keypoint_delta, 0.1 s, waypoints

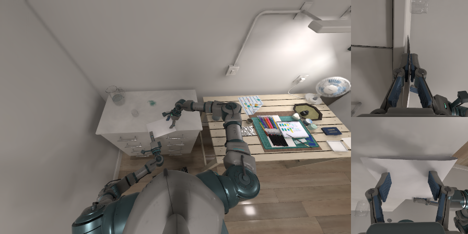R -49 834 457, -40 90 -17, 39 0 -92, 66. L -189 848 374, -34 4 94, -2 -100 4, 2. Base. Head -15 58. Camera 1700, 0 85 53, 100 0 0

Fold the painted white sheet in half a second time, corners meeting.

R499482500503499495498499506 L500499500500506499500497499 E501500
